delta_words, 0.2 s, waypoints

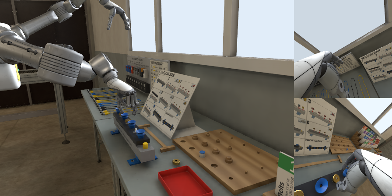R -96 283 914, 1 100 0, 88 -1 -48, 26, tips 14 21 134, 16 80 136, 7 47 80, -11 43 71. L -159 -91 1338, 0 100 0, -84 0 -54, 104, tips 9 10 133, 25 -112 135, 6 -113 135, -11 -113 131. Camera 415, -1 24 97, 100 5 0

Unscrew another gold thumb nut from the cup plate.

R left 3 down 7 away 3 tipaway 0t500500500i500500500m500500500r500501499 L right 0
